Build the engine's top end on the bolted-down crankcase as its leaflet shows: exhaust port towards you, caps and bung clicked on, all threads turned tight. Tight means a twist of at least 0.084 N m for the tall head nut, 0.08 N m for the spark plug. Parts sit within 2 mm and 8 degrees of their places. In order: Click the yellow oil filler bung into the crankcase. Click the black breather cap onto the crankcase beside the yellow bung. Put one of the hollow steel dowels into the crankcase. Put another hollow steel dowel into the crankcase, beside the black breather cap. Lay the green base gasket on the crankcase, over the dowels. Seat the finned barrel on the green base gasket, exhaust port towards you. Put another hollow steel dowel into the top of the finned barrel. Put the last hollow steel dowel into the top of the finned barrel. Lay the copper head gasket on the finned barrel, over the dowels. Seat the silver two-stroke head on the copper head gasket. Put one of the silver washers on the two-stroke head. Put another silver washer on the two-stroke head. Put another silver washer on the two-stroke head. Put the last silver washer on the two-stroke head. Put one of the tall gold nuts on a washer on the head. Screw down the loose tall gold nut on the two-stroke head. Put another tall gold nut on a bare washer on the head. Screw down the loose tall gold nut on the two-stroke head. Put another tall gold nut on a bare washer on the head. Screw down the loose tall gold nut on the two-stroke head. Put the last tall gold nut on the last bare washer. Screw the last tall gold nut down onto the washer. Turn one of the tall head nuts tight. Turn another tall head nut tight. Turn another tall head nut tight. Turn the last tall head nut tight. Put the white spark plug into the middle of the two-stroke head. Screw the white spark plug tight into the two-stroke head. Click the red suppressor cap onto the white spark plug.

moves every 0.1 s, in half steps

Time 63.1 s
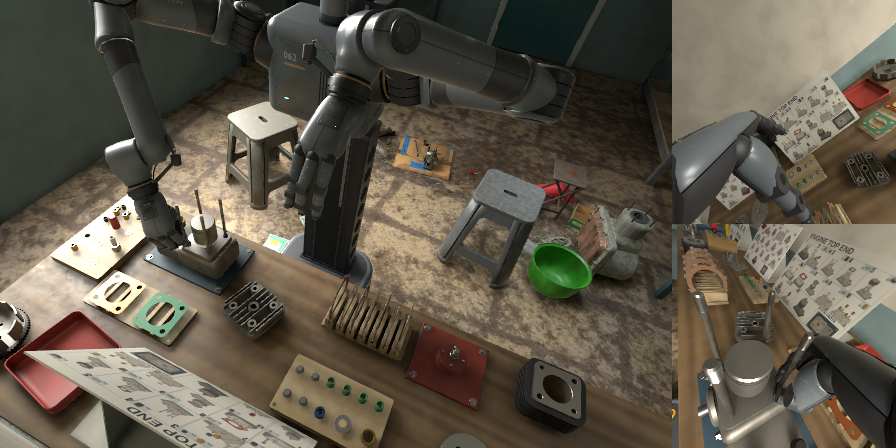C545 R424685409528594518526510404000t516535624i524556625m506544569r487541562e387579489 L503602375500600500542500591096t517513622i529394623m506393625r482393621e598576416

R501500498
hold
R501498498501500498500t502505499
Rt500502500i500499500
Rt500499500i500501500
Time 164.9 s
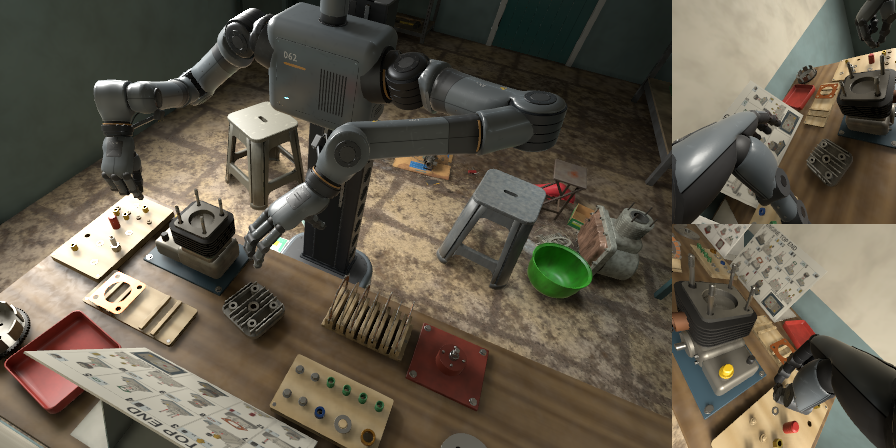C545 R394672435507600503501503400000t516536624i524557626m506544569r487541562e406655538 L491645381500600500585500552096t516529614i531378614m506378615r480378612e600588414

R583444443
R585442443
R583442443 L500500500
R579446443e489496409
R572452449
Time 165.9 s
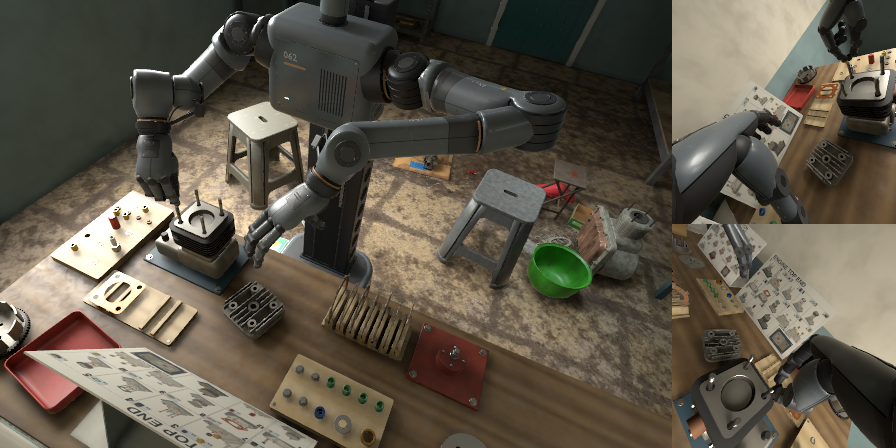C545 R425652412507600503500503400000t517535624i524557625m506544569r487541562e400653507 L491645381500600500585500552096t516529614i531378614m506378615r480378612e600588414

hold
hold
hold
R500502496
R497508492
R496510494
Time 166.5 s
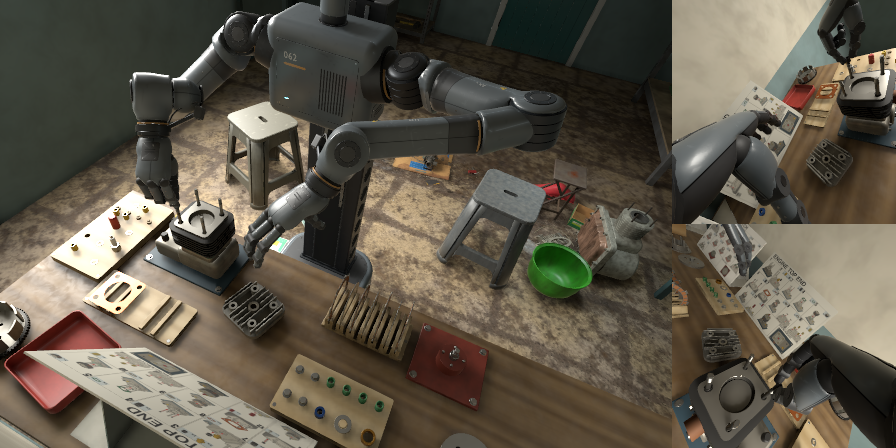C545 R425654411508600503500503400000t517535624i524557625m506544569r487541562e401653507 L491645381500600500585500552096t516529614i531378614m506378615r480378612e600588414

R499512497
R500508500
hold
hold
R500508500
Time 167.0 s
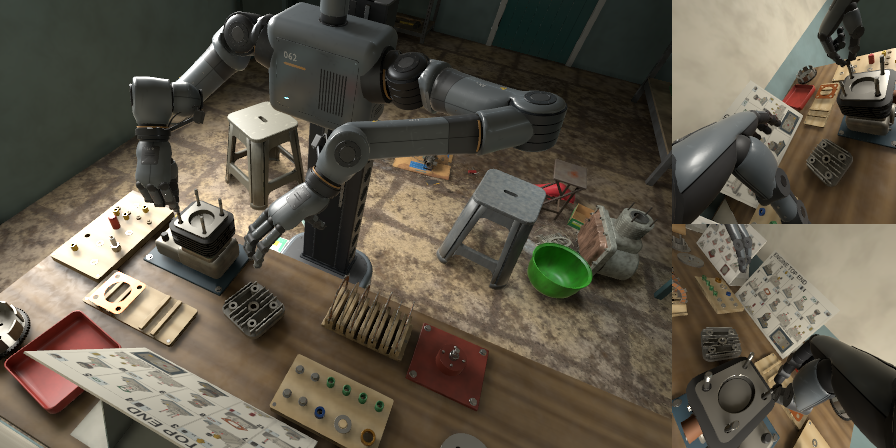C545 R425655411508600503500503400000t517535624i524557625m506544569r487541562e401653507 L491645381500600500585500552096t516529614i531378614m506378615r480378612e600588414

R500518500
R500530500
R498540499
R498536499
R500528500
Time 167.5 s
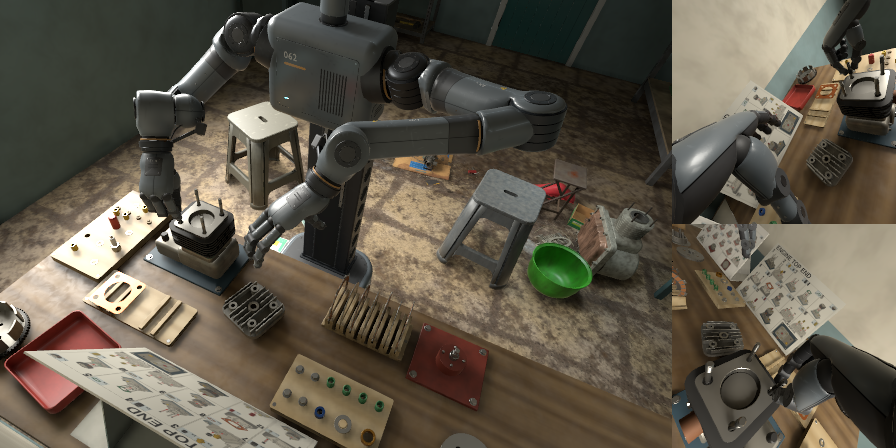C545 R425663411507600503500503400000t517535624i524556625m506544569r487541562e403656511 L491645381500600500585500552096t516529614i531378614m506378615r480378612e600588414

R500520500
R498516499
hold
R500502500
hold
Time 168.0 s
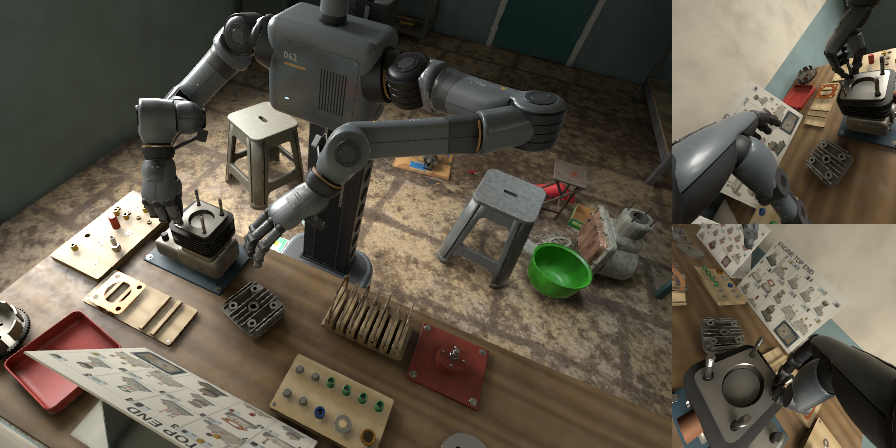C545 R425667411507600503500503400000t517535624i524556625m506544569r487541562e403656513 L491645381500600500585500552096t516529614i531378614m506378615r480378612e600588414

hold
Rt500502499i500498499
Rt500501500i500500501
Rt500499500i500501500
Rt500498500i500502500
Rt500498500i500502499
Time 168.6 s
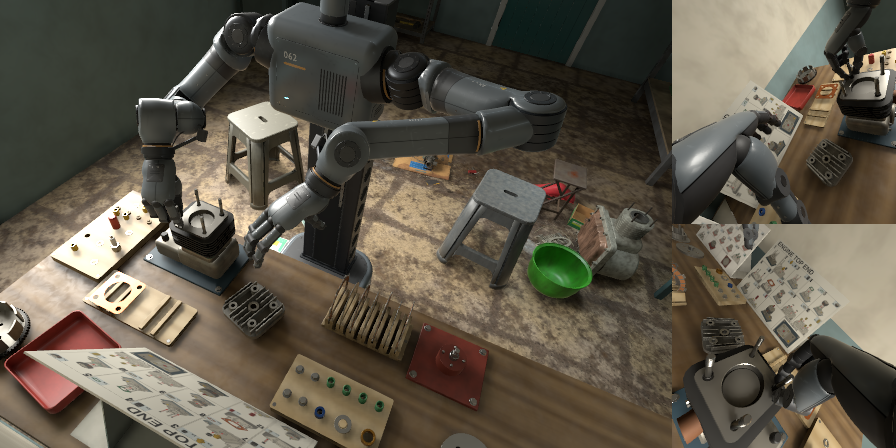C545 R425667411507600503500503400002t517533624i524558626m506544569r487541562e403656513 L491645381500600500585500552096t516529614i531378614m506378615r480378612e600588414

Rt500497500i500503500
Rt500497500i500505500m500500502r500500502
Rt500498500m500500504r500499503
Rm500500504r500499504
Rm500500503
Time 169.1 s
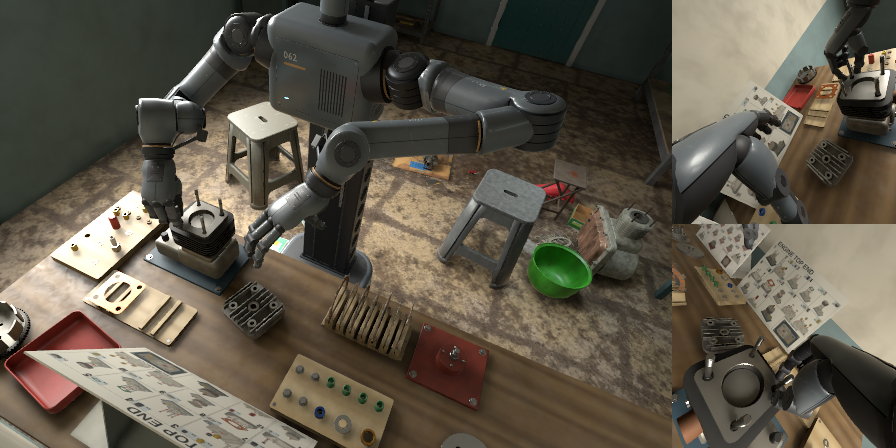C545 R425667411507600503500503400007t517530624i525563625m506544573r487540565e403656513 L491645381500600500585500552096t516529614i531378614m506378615r480378612e600588414

Rm500500502r500500502
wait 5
Rt500499500i500502500
Rt500490502i501512502
Rt500475502i503527502
Rt500465499i503535499
Rt500467496i503530496
